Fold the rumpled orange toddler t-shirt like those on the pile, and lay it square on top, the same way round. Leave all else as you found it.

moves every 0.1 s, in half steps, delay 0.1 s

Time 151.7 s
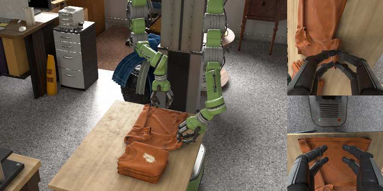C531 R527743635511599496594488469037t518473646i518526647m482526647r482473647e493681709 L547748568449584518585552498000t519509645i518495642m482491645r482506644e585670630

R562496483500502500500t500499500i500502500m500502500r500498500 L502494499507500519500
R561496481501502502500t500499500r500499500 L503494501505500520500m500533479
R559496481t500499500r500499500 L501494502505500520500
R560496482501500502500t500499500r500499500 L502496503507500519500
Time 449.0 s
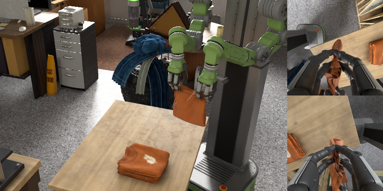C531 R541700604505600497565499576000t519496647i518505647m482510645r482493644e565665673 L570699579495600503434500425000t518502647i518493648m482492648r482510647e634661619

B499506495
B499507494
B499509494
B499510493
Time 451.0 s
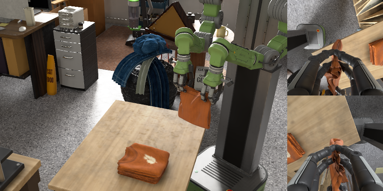C531 R548700602505600497571499570000t519496647i518505647m482510645r482493644e577665669 L575699575496600504429500430000t518502647i518493648m482492648r482510647e641661609

hold
B500501499
B500503498
B500503498
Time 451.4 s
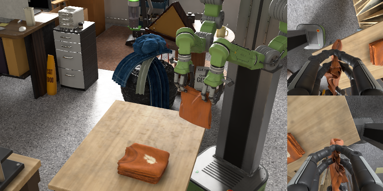C531 R549700602505600497571499570000t519496647i518505647m482510645r482493644e578665669 L576699575495600504429499430000t518502647i518493648m482492648r482510647e642661609

B499504497
B499504497
B499505496
B500506496
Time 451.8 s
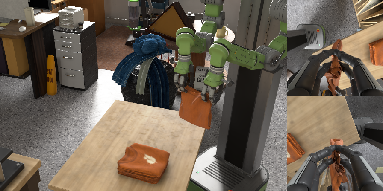C531 R549700602505600497572499570000t519496647i518505647m482510645r482493644e579665668 L576699574496600504428500431000t518502647i518493648m482492648r482510647e643661608

B500507495
B499507495
B499507494
B499508494
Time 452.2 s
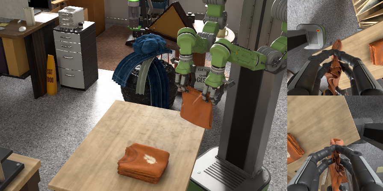C531 R550700601505600497573499569000t519496647i518505647m482510645r482493644e581665667 L577699573496600504427500432000t518502647i518493648m482492648r482510647e644661606

B499509493
B499510493
B499510493
B499510493
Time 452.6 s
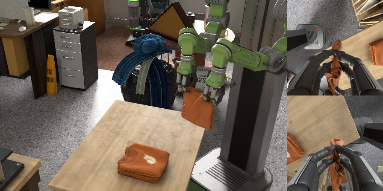C531 R552700601505600497574499567000t519496647i518505647m482510645r482493644e584665666 L578699572496600504426499433000t518502647i518493648m482492648r482510647e646661604

B499510492
B499511492
B499511492
B499511492
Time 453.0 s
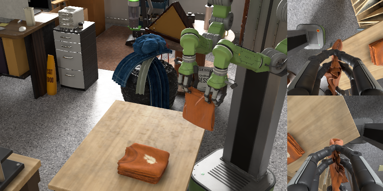C531 R554700600505600497576499565000t519496647i518505647m482510645r482493644e587665664 L579699571496600504424500435000t518502647i518493648m482492648r482510647e647661601

B499511492
B498511492
B498511492
B499511491
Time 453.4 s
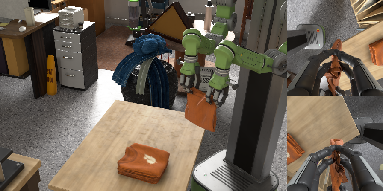C531 R556700599505600496577499564000t519496647i518505647m482510645r482493644e591665662 L581699569496600504423500436000t518502647i518493648m482492648r482510647e650661598

B499511491
B499511492
B499511493
B499511492
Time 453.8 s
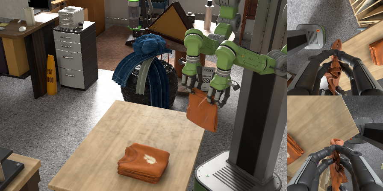C531 R558700598505600496579499562000t519496647i518505647m482510645r482493644e594665661 L582699568496600504421500438000t518502647i518493648m482492648r482510647e651661594

B499510492
B499510493
B499509494
B499509493
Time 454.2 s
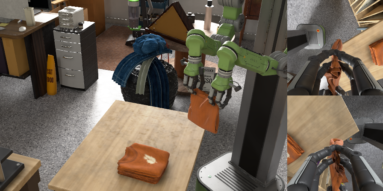C531 R560700596504600496580499560000t519496647i518505647m482510645r482493644e598665659 L583699566496600504420500440000t518502647i518493648m482492648r482510647e653661591

B499508493
B499508494
B499508495
B499507495
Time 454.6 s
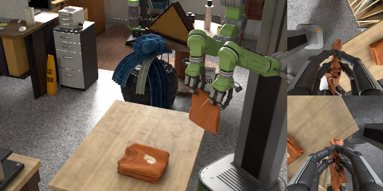C531 R561700596504600496581499559000t519496647i518505647m482510645r482493644e600665657 L584699565496600505419500442000t518502647i518493648m482492648r482510647e655661589

B499506496
B500505496
B500505496
B500504497
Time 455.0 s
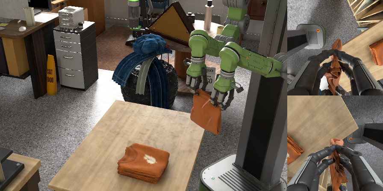C531 R563700595504600496582499557000t519496647i518505647m482510645r482493644e602665656 L585699564496600505418499443000t518502647i518493648m482492648r482510647e656661587

B499503498
hold
B500502499
hold
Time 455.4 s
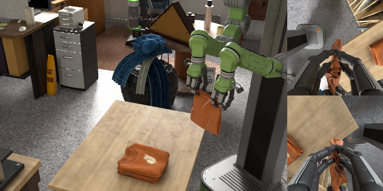C531 R563700595504600496582499557000t519496647i518505647m482510646r482493644e603665655 L585699563496600505418500443000t518502647i518493648m482492648r482510647e656661586

hold
B500501498
B501503497
B502504496
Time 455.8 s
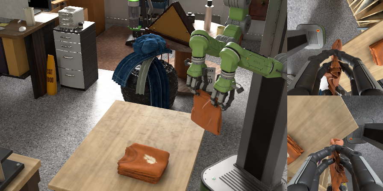C531 R563700594504600496582499557000t519496647i518505647m482510646r482493644e603665655 L585699563496600505418500443000t518502647i518493648m482492648r482510647e656661585

B502505495
B502507493
B503508492
B504509492
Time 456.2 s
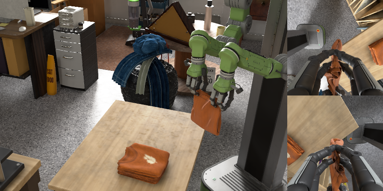C531 R563700594504600496583499555000t519496647i518505647m482510646r482493644e604665654 L584699562496600505417500445000t518502647i518493648m482492648r482510647e656661583

B504509492
B503510491
B503510490
B504510490
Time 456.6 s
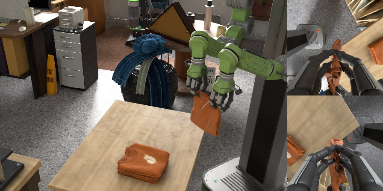C531 R563700592504600496585499553000t519496647i518505647m482510646r482493644e605665651 L583699560496600505415500447000t518502647i518493648m482492648r482510647e655661579

B504510491
B503510491
B503509492
B503508492
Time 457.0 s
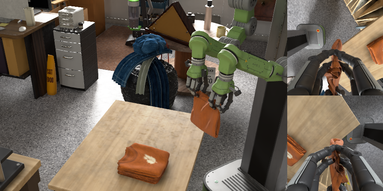C531 R562700591504600496586499551000t519496647i518505647m482510646r482493644e607665648 L582699558497600505414500449000t518502647i518493648m482492648r482510647e655661575

B503507493
B502506494
B502504496
B501503497
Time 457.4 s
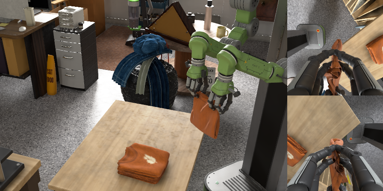C531 R562700589504600496587499549000t519496647i518505647m482510646r482493644e608665646 L581699556497600505413500451000t518502647i518493648m482492648r482510647e654661572

hold
B500501499
B501501499
B501502498
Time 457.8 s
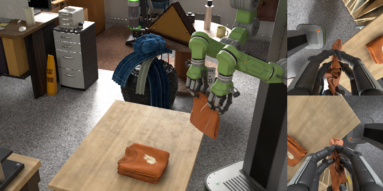C531 R562700589504600496587499549000t519496647i518505647m482510646r482493644e608665646 L581699556497600505413500452000t518502647i518493648m482492648r482510647e654661571

B501503497
B501504496
B502505496
B502506495
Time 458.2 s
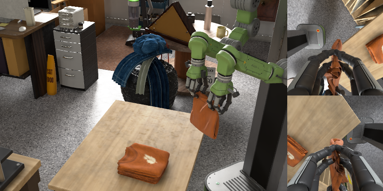C531 R562700589504600496588499548000t519496647i518505647m482510646r482493644e608665645 L580699555497600505412500452000t518502647i518493648m482492648r482510647e654661570

B503507494
B503508492
B503508492
B503509492
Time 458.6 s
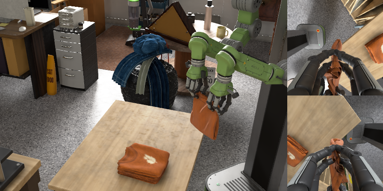C531 R562700588504600495589499546000t519496647i518505647m482510646r482493644e609665643 L580699554497600505411499454000t518502647i518493648m482492648r482510647e653661567

B504509491
B504510490
B504510490
B503511491
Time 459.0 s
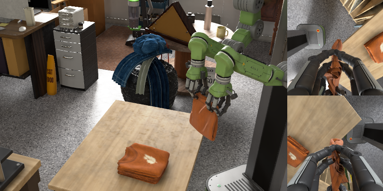C531 R561700586504600495590499544000t519496647i518505647m482510646r482493643e610665640 L578699552497600505410499456000t518502647i518493648m482492648r482510647e652661564

B504510490
B504510490
B504510490
B503510491
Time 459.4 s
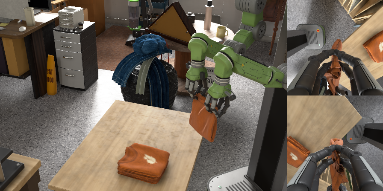C531 R561700585503600495591499541000t519496647i518505647m482510646r482493643e611665637 L577699550497600505409499459000t518502647i518493648m482492648r482510647e651661559

B503510491
B503509492
B503508492
B503508493
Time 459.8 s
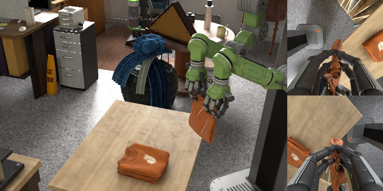C531 R560700583503600495592499539000t519496647i518505647m482510646r482493643e612665634 L576699548497600505408500461000t518502647i518493648m482492648r482510647e650661555

B503507493
B503506494
B502505495
B501504496
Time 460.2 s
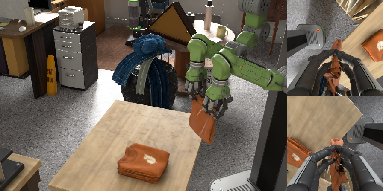C531 R560700582503600495593499537000t519496647i518505647m482510646r482493643e612665632 L574699546497600505407500463000t518502647i518493648m482492648r482510647e649661553

B501503497
hold
B500501499
B500501499
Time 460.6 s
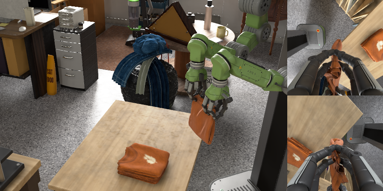C531 R560700582503600495593499536000t519496647i518505647m482510646r482493643e613665631 L574699546497600505407499464000t518502647i518493648m482492648r482510647e648661551

B501502499
B501502498
B501503497
B501504496
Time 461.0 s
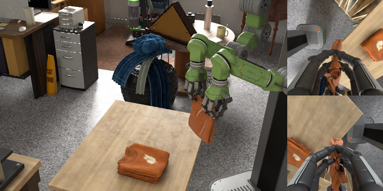C531 R560700582503600495593499536000t519496647i518505647m482510646r482493643e613665631 L574699546497600505407499464000t518502647i518493648m482492648r482510647e648661551

B502505495
B503506494
B503507493
B503508493
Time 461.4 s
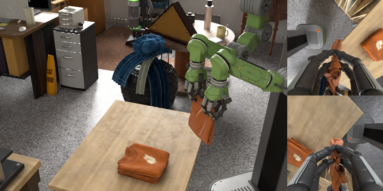C531 R559700581503600495594499535000t519496647i518505647m482510646r482493643e613665629 L573699545497600505406499465000t518502647i518493648m482492648r482510647e647661549

B503509492
B503509492
B503509491
B504510491
